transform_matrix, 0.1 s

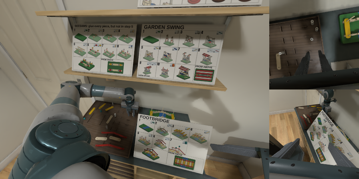R 393 -60 344, -1 71 -71, 100 1 0, 113. L 497 437 90, 13 7 -99, 49 -87 1, 33. Base. Head 42 36. Camera 120 60 747, 60 54 -59, 67 -74 0
right matrix: -0.003 1.000 -0.009 0.393 0.707 0.008 0.707 -0.060 0.707 -0.004 -0.707 0.344; gripper: 0.113
left matrix: 0.862 0.490 0.129 0.497 0.485 -0.872 0.066 0.437 0.145 0.005 -0.989 0.090; gripper: 0.033
base: 0.000 0.000 0.000
head: 0.732 0.629

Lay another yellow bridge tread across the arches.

right matrix: -0.003 1.000 -0.008 0.393 0.708 0.008 0.706 -0.060 0.706 -0.004 -0.708 0.344
left matrix: 0.863 0.489 0.123 0.445 0.485 -0.872 0.065 0.485 0.139 0.004 -0.990 0.086
